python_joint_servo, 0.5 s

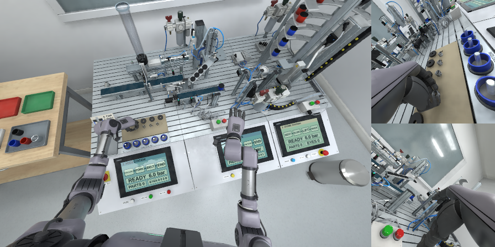R joints -9 6 115 164 35 -167, 523 -217 211, 56 -21 -80, 82 -2 57, 96, tips 15 -12 123, 26 105 124, 5 106 125, -16 106 122, -40 102 103. L joints 8 26 73 59 -59 -60, 473 392 26, 3 -2 -100, -75 66 -3, 14, tips 15 -31 124, 22 -60 126, 5 -60 126, -11 -40 66, -27 -38 59. Torso joints 599. Base. Camera 216 6 886, 36 4 -93, 11 -99 0
right.servo_j([-0.153, 0.098, 1.999, 2.856, 0.615, -2.923])
right.gripper.move(0.096)
right.move_thumb(0.015, -0.012, 0.123)
right.move_index(0.026, 0.105, 0.124)
right.move_middle(0.005, 0.106, 0.125)
right.move_ring(-0.016, 0.106, 0.122)
right.move_little(-0.040, 0.102, 0.103)
left.servo_j([0.134, 0.451, 1.278, 1.026, -1.029, -1.043])
left.gripper.move(0.014)
left.move_thumb(0.015, -0.031, 0.124)
left.move_index(0.022, -0.060, 0.126)
left.move_middle(0.005, -0.060, 0.126)
left.move_ring(-0.011, -0.040, 0.066)
left.move_little(-0.027, -0.038, 0.059)
torso.move(0.599)
base.move(0.000, 0.000, 0.000)

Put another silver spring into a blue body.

left.servo_j([0.124, 0.459, 1.309, 1.022, -1.039, -1.019])
left.gripper.move(0.000)
left.move_thumb(0.016, -0.037, 0.122)
left.move_index(0.022, -0.057, 0.124)
left.move_middle(0.005, -0.057, 0.124)
left.move_ring(-0.011, -0.040, 0.060)
left.move_little(-0.027, -0.038, 0.055)
